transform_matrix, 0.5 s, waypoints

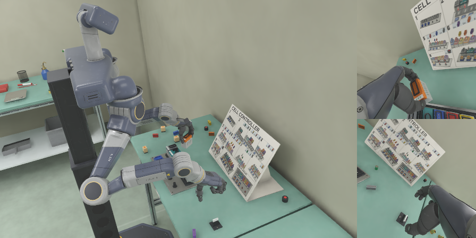R 309 -380 151, 0 0 -100, 100 9 0, 75, tips 15 2 124, 24 92 125, 6 91 125, -10 40 66, -22 39 59. L 396 58 138, 1 0 -100, -87 -50 -1, 50, tips 15 -14 124, 24 -79 126, 6 -79 125, -10 -43 56, -22 -42 51. Base. Camera -68 -1171 986, 29 82 -49, 92 -38 -9
right matrix: -0.088 0.996 0.002 0.309 0.996 0.088 0.003 -0.380 0.003 0.002 -1.000 0.151; gripper: 0.075; thumb: 0.015 0.002 0.124; index: 0.024 0.092 0.125; middle: 0.006 0.091 0.125; ring: -0.010 0.040 0.066; little: -0.022 0.039 0.059
left matrix: 0.497 -0.868 0.008 0.396 -0.868 -0.497 0.004 0.058 0.000 -0.009 -1.000 0.138; gripper: 0.050; thumb: 0.015 -0.014 0.124; index: 0.024 -0.079 0.126; middle: 0.006 -0.079 0.125; ring: -0.010 -0.043 0.056; little: -0.022 -0.042 0.051
base: 0.000 0.000 0.000

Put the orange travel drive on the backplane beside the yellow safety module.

right matrix: -0.088 0.996 0.003 0.309 0.996 0.088 0.003 -0.380 0.002 0.003 -1.000 0.151; middle: 0.006 0.091 0.126
left matrix: 0.050 -0.999 0.006 0.341 -0.999 -0.050 -0.015 -0.052 0.015 -0.006 -1.000 0.141; gripper: 0.035; thumb: 0.017 -0.038 0.119; index: 0.023 -0.068 0.123; middle: 0.006 -0.067 0.122; ring: -0.010 -0.043 0.055; little: -0.021 -0.042 0.051
